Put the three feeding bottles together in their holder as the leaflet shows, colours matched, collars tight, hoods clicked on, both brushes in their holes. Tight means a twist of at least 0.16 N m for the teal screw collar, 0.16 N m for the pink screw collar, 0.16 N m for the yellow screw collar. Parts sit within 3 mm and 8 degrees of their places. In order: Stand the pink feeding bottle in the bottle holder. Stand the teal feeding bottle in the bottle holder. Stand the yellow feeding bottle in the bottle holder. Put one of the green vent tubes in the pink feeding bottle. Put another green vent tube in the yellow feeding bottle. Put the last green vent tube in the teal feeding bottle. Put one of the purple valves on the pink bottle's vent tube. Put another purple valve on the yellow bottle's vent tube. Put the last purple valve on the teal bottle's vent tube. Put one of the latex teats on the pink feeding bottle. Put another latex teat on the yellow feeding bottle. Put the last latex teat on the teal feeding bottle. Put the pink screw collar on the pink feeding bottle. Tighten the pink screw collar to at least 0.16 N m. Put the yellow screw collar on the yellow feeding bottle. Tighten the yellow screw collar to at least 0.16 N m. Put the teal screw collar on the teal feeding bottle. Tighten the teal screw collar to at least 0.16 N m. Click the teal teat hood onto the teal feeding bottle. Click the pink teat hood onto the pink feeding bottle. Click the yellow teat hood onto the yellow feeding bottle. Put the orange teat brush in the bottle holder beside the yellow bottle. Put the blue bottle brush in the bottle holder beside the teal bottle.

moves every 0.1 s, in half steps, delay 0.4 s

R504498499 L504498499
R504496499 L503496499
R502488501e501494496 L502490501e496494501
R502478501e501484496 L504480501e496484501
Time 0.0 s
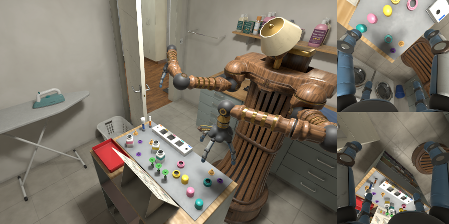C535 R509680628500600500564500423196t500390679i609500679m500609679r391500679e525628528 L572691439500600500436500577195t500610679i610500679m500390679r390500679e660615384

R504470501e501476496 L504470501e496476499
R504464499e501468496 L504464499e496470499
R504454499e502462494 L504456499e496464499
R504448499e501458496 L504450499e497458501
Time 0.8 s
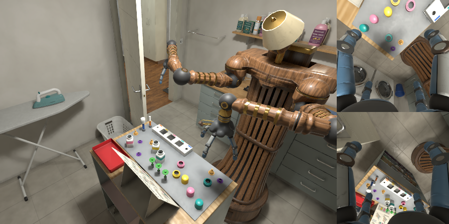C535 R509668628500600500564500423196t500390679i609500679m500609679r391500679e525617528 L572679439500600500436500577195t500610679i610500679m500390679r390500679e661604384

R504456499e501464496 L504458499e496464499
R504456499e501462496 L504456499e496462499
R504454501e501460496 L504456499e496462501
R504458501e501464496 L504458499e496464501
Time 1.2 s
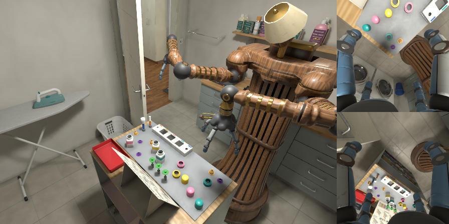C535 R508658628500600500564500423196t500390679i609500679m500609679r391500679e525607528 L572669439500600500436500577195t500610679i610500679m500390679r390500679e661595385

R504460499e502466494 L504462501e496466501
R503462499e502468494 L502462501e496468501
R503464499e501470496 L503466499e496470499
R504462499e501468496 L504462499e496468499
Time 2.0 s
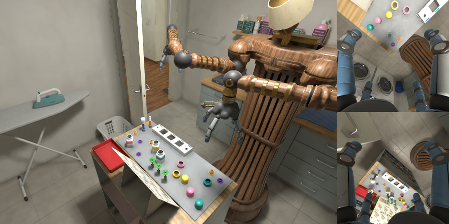C535 R508642628500600500564500423196t500390679i609500679m500609679r391500679e525592528 L572653439500600500436500577195t500610679i610500679m500390679r390500679e661579385

R504464499e502470494 L504464499e496470499
R504462499e501468496 L503462499e496468499
R504458499e501466496 L504460499e496466501
R504460501e501466496 L504462499e496466501
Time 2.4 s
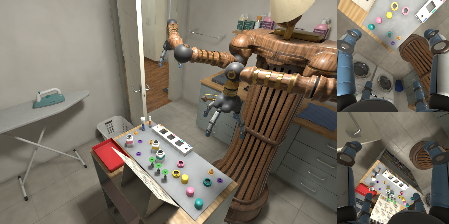C535 R509632628500600500564500423196t500390679i609500679m500609679r391500679e525582528 L572644439500600500436500577195t500610679i610500679m500390679r390500679e661569385

R504462501e501468496 L504464501e496468499
R504462499e502468494 L504462501e494468500
R504462499e502468494 L504462499e496468499
R504468499e500470494 L504468499e494470498
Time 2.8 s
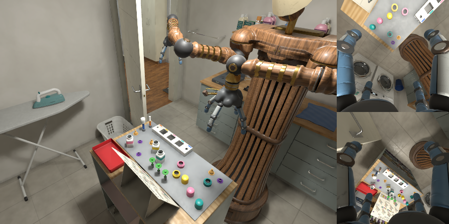C535 R508625628500600500564500423196t500390679i609500679m500609679r391500679e525576528 L572636439500600500436500577195t500610679i610500679m500390679r390500679e661563385

R504478499e500480494 L504480499e494478498
R504488499e500494494 L503490499
Re502500494
hold
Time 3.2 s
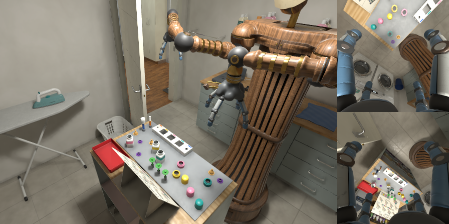C535 R509617628500600500564500423196t500390679i609500679m500609679r391500679e525567528 L572628439500600500436500577195t500610679i610500679m500390679r390500679e661555385

L504496501
hold
hold
hold
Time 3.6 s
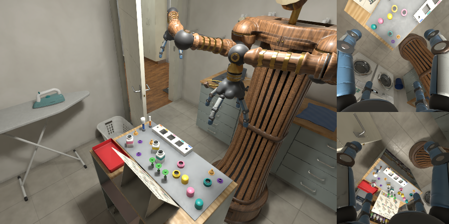C535 R509616628500600500564500423196t500390679i609500679m500609679r391500679e525564528 L572627439500600500436500577195t500610679i610500679m500390679r390500679e660551384

R504498501
hold
R506500502503500499500
R507500504
R509500505503500497500
R511502506505502497500
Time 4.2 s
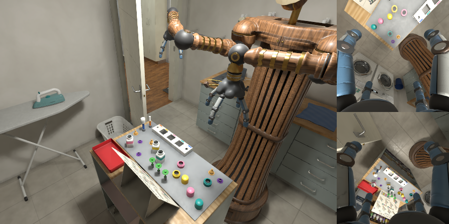C535 R509615628500600500564500423196t500390679i609500679m500609679r391500679e525564528 L572627439500600500436500577195t500610679i610500679m500390679r390500679e660551384

R510504507505502497500
R510502509506500495500
R512502510508500494500 L504498499
R512504510508502494500
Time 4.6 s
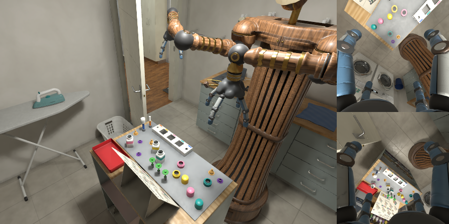C535 R509616629502600502564500423196t500390679i609500679m500609679r391500679e525565528 L572627439500600500436500577195t500610679i610500679m500390679r390500679e660551384

R513506511508502494500
R515504513510502495500
R514504515511500493500
R516504516511500493500
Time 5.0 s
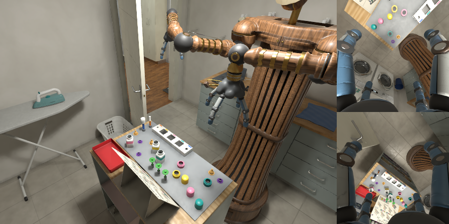C535 R511617631505600507564502423196t500390679i609500679m500609679r391500679e524568527 L572627439500600500436500577195t500610679i610500679m500390679r390500679e660551384

R518504516513502493500e499544489
R518504516513502492500e499548491
R517504518514502490500e500540492
R519502519514502490500e503536490
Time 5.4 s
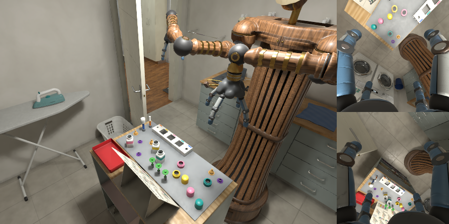C535 R514619635511598514563504422196t500390679i609500679m500609679r391500679e524575526 L572627439500600500436500577195t500610679i610500679m500390679r390500679e661551384

R521502519516500490500e503542490 Le496506501
R521500521516500490500
R521498521516500488500
R523500522518500489500
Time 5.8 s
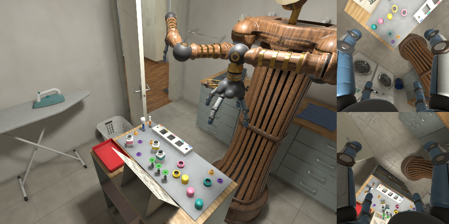C535 R516620638517596523562508422196t500390679i609500679m500609679r391500679e523581525 L572627439500600500436500577195t500610679i610500679m500390679r390500679e660551384

R521496521518500489500
R521494521519500487500
R521492521521500488500
R523490522521500488500e509564497
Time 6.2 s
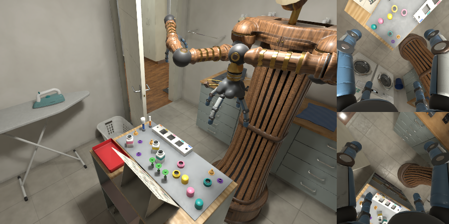C535 R521620644525590535563512423196t500390679i609500679m500609679r391500679e524592524 L572627439500600500436500577195t500610679i610500679m500390679r390500679e661551384

R523490522521500486500e511566499
R520488523521500486500
R519484521523498486500
R519482519524498484500
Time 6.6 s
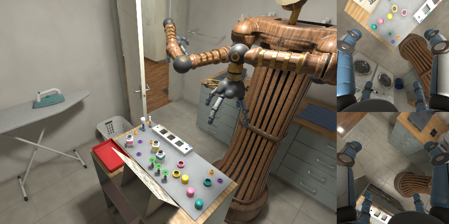C535 R525619649533581548564518425196t500390679i609500679m500609679r391500679e525603523 L572627439500600500436500577195t500610679i610500679m500390679r390500679e660551384

R517480518524498484500
R515478517524498484500
R515476517524498484500
R514474515526496483500
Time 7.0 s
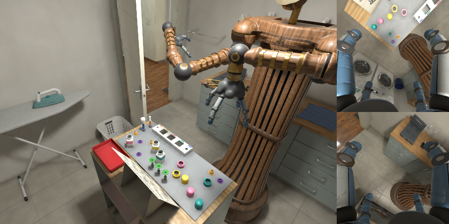C535 R529616654540570559566522429196t500390679i609500679m500609679r391500679e526612523 L572627439500600500436500577195t500610679i610500679m500390679r390500679e660551384

R511472512526496483500e527574507
R507470511526496483500
R506468508526494483500
R505466506527494481500
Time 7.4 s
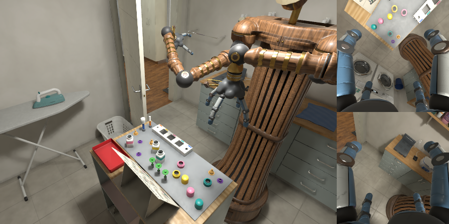C535 R532610659547551572571527435196t500390679i609500679m500609679r391500679e531627524 L572627439500600500436500577195t500610679i610500679m500390679r390500679e660551384

R503466503527494481500
R500466500527494481500
R495464496527492481500
R492464493529492482500
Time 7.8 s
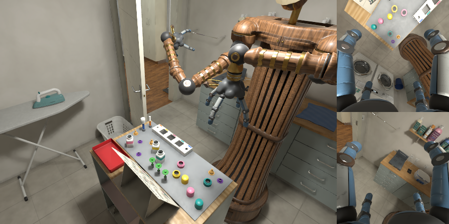C535 R533604662549532581576530443196t500390679i609500679m500609679r391500679e535638526 L572627439500600500436500577195t500610679i610500679m500390679r390500679e660551384

R490466491529492482500
R487466488527490479500e547568525
R485466483527490479500
R483468480529490480500
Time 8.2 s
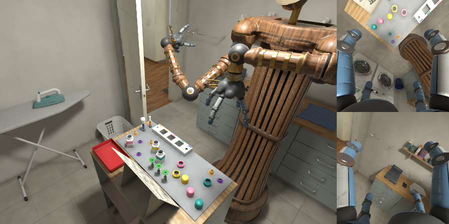C535 R531594662547504588584529454196t500390679i609500679m500609679r391500679e544654530 L572627439500600500436500577195t500610679i610500679m500390679r390500679e660551384

R480472477528490477500
R475474473528490477500
R472476468528490477500
R471480466528488477500
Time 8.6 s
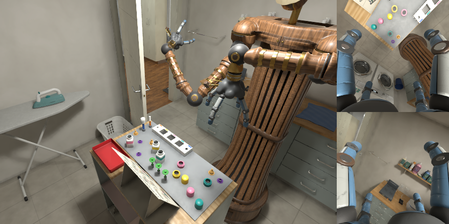C535 R527587659540482590590525465196t500390679i609500679m500609679r391500679e551664534 L572627439500600500436500577195t500610679i610500679m500390679r390500679e660551384

R470484461528488477500
R469488459528488477500
R468492456526488477500
R466498456526486477500
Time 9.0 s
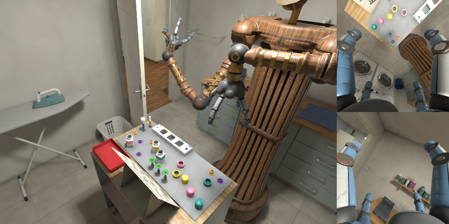C535 R521581653528458586596515477196t500390679i609500679m500609679r391500679e562676540 L572627439500600500436500577195t500610679i610500679m500390679r390500679e660551384

R465502451527486475500
R464506447529488475500
R466512443530488478500
R469516433533490483500
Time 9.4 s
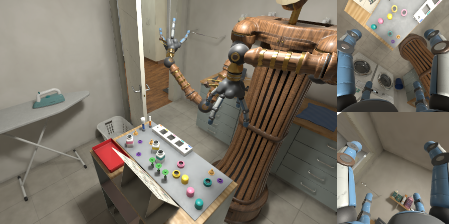C535 R511578642508435576599500489196t500390679i609500679m500609679r391500679e578688549 L572627439500600500436500577195t500610679i610500679m500390679r390500679e660551384

R477514428533492494500e539520548
R488510431532494504500e521512540
R496510434531494510500e509506530
R497512430530492512500e507502525
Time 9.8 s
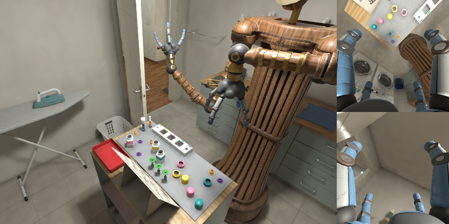C535 R502579629489421560599484497196t500390679i609500679m500609679r391500679e591695559 L572627439500600500436500577195t500610679i610500679m500390679r390500679e660551384

R498516426532490512500e506502521
R497522422532488510500e507502519
R497528415536484507500e507504517
R497536411536482505500e509504518
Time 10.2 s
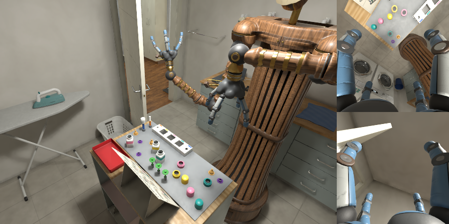C535 R498582614488410542599486498196t500390679i609500679m500609679r391500679e595697566 L572627439500600500436500577195t500610679i610500679m500390679r390500679e660551384

R497544409536480505500e508502515
R498550407537478503500e507500513
R499554403537476501500e507502513
R500554399540472500500e501500511
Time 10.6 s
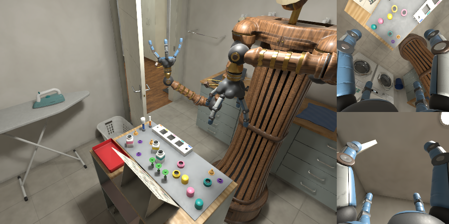C535 R497588593491402515599492507196t500390679i609500679m500609679r391500679e599698571 L572627439500600500436500577195t500610679i610500679m500390679r390500679e660551384

R500546395542466501500e487498508
R499534391544462501500e470494507
R499522391546458502500e457490510
R497518396547458498500e449486515
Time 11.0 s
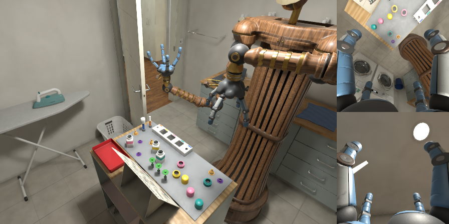C535 R496599574491401492597490520196t500390679i610500679m500609679r391500679e601699573 L572627439500600500436500577195t500610679i610500679m500390679r390500679e660551384

R495520404550460495500e446484519
R495526410552462493500e445484521
R493536416554464490500e444482524
R492546418557468486500e447480529
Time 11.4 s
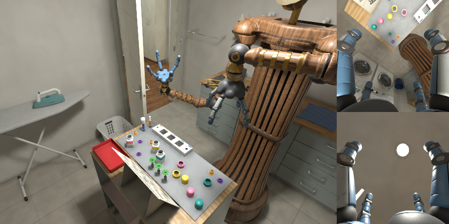C535 R495608549498408460588480543196t500390679i610500679m500609679r390500679e597698575 L572627439500600500436500577195t500610679i610500679m500390679r390500679e660551384

R495552415560474490500e444476531
R501556404559480500500e441472528
R511554390555486517500e436470522
R526548378548490534500e435468513
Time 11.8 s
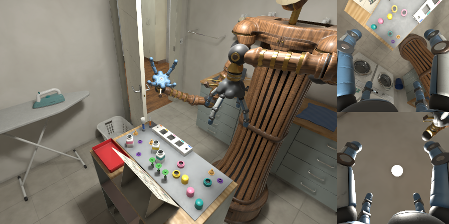C535 R493615527510428431571456555196t500390679i610500679m500609679r390500679e587695579 L572627439500600500436500577195t500610679i610500679m500390679r390500679e660551384

R538542374539490548500e435466507
R547542378534488557500e437464501
R549548390529486560500e440462498
R550552402528484559500e442462497
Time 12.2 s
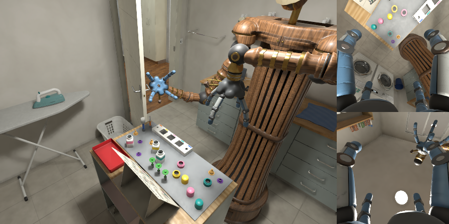C535 R494629504522462410563436543196t500390679i610500679m500609679r390500679e576690584 L572627439500600500436500577195t500610679i610500679m500390679r390500679e660551384

R547556416526484558500e444462497
R544560428523480560500e447462496
R541562437522478557500e448460492
R537564449521476555500e450460493
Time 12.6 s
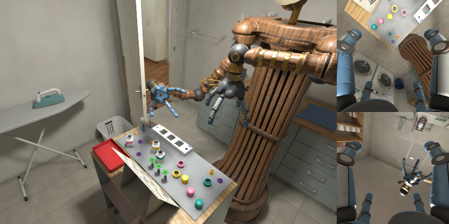C535 R503642477539497408582455536196t500390679i610500679m500609679r390500679e564683584 L572627439500600500436500577195t500610679i610500679m500390679r390500679e660551384

R533564462519476552500e454460494
R527560475520476550500e458462493
R521554488519476546500e460462494
R515548500518476541500e461462496
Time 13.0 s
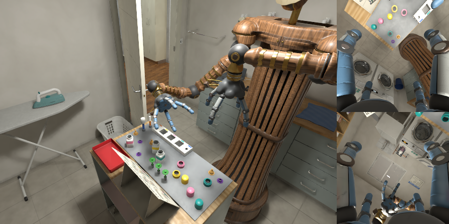C535 R514659459547534418588490546196t500390679i610500679m500609679r390500679e551674583 L572627439500600500436500577195t500610679i610500679m500390679r390500679e660551384

R507542511520476538500e463462499
R500536519519478533500e465462499
R496530526520482529500
R492526531521484527500
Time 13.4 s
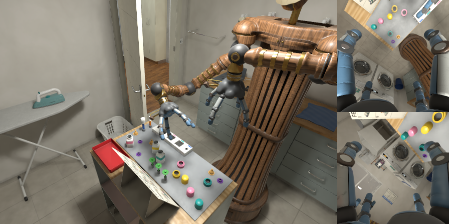C535 R519674455544561434577514563196t500390679i610500679m500609679r390500679e543667583 L572627439500600500436500577195t500610679i610500679m500390679r390500679e660551384

R489522534521484526500
R487520534520484523500
R487516536519484521500
R487514536519486521500
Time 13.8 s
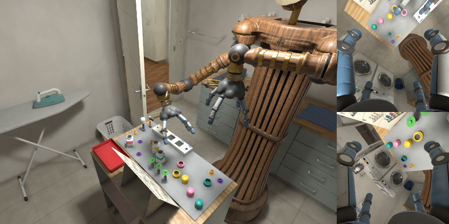C535 R518683460535579450561521576196t500390679i610500679m500609679r390500679e537660584 L572627439500600500436500577195t500610679i610500679m500390679r390500679e660551384

R485512535517488518500
R485510535518488516500
R485508533516490516500
R486504531514490515500
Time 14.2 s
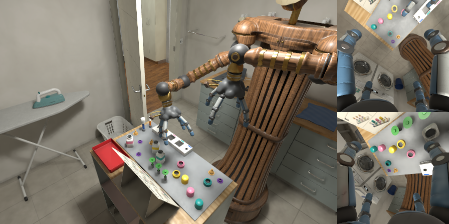C535 R514688469526591466548519586196t500390679i610500679m500609679r390500679e532653586 L572627439500600500436500577195t500610679i610500679m500390679r390500679e660551384

R487504529515490513500
R487502527515492513500
R488502526513492512500
R488500524512494510500
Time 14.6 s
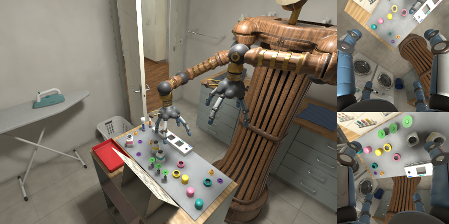C535 R510690476517596478539514591196t500390679i610500679m500609679r390500679e530649587 L572627439500600500436500577195t500610679i610500679m500390679r390500679e660551384

R491500522510494507500
R491500520508494507500
R493500517508496507500
R493498515506496506500
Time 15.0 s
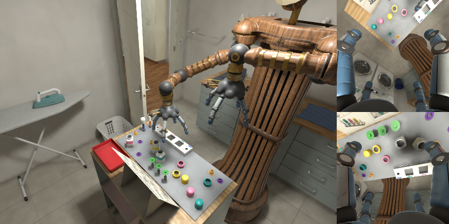C535 R505692483508599490531507595196t500390679i610500679m500609679r390500679e527643589 L572627439500600500436500577195t500610679i610500679m500390679r390500679e660551384

R496498511506496506500
R499498510
R500498506503498503500
R501496504
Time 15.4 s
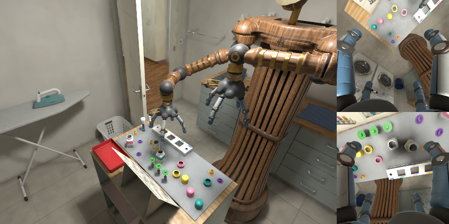C535 R503692487504600496528503596196t500390679i610500679m500609679r390500679e526641590 L572627439500600500436500577195t500610679i610500679m500390679r390500679e660551384

hold
R502498501
hold
hold
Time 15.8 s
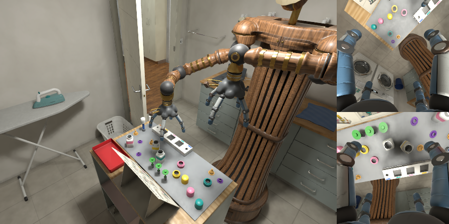C535 R501692489500600499525500597196t500390679i610500679m500609679r390500679e525639590 L572627439500600500436500577195t500610679i610500679m500390679r390500679e660551384

hold
hold
hold
R506496500
R508496500
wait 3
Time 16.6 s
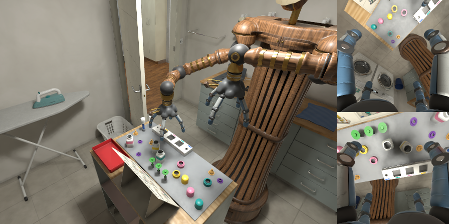C535 R501692490500600500525500597196t500390679i610500679m500609679r390500679e525639590 L572627439500600500436500577195t500610679i610500679m500390679r390500679e660551384

B501497500
B505488502
B510475504
B514464505
B517456506
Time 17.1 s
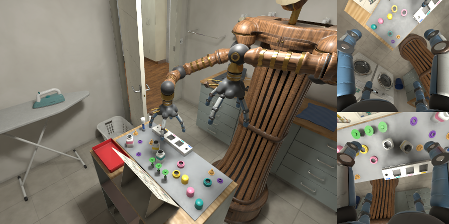C535 R502692490500600500525500597196t500390679i610500679m500609679r390500679e525639590 L572627439500600500436500577195t500610679i610500679m500390679r390500679e660551384

B520451506
B521449507
B520451507
B518455507
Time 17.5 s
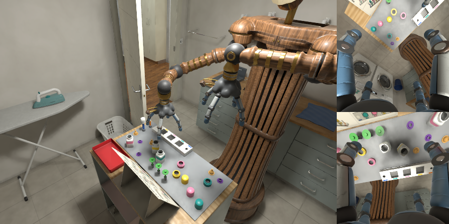C535 R494691492500600500524500597196t500390679i610500679m500609679r390500679e515639594 L565626442500600500435499576195t500610679i610500679m500390679r390500679e653551389

R510494497 B515462505
B511472504
B507483502
hold
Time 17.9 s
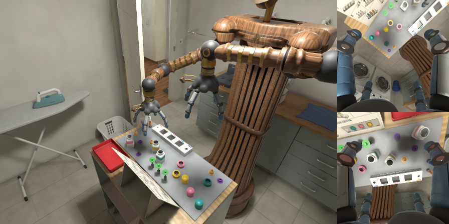C535 R472692501500600500522500598196t500390679i610500679m500609679r390500679e493639602 L543627452501600500433501575195t500610679i610500679m500390679r390500679e635551400

hold
hold
hold
hold
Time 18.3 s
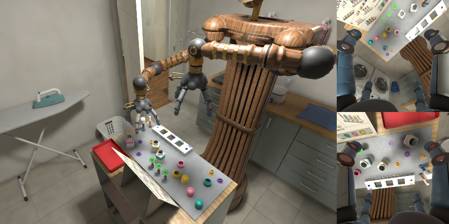C535 R460692505500600500521500598196t500390679i610500679m500609679r390500679e479639606 L532627457501600500432501574195t500610679i610500679m500390679r390500679e625551406

hold
hold
hold
hold
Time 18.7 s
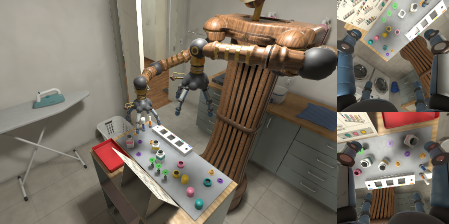C535 R462691504500600500521500598196t500390679i610500679m500609679r390500679e480639606 L534626456500600500432500574195t500610679i610500679m500390679r390500679e625551406

hold
R495510502t500504500i496500500m500496500r504500500e492484499 L514524497500490500500t500496500i496500500m500504500r504500500
R481524506t500509500i491500500m500491500r509500500e487472502 L522554493500480500500t500490500i490500500m500510500r510500500
R471532509t500512500i488500500m500488500r512500500e492482504 L528576489499478502500t500488500i488500500m500512500r512500500
